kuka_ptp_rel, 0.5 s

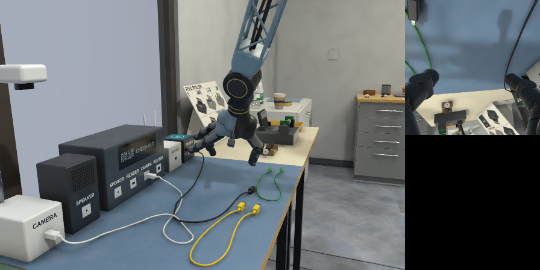R joints -8 46 -39 116 1 9 -7, 625 -367 93, 10 -51 -86, 97 -13 19, 102, tips 0 -64 176, 30 124 158, 0 61 178, -30 125 157. Torso joints 505. Camera 603 678 382, 11 -97 -21, -99 -11 -1

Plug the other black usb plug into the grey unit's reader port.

PTP_REL {A1 -7.57, A2 4.03, A3 -3.55, A4 -0.35, A5 7.60, A6 7.75, A7 11.85}
GRIP(102.0)
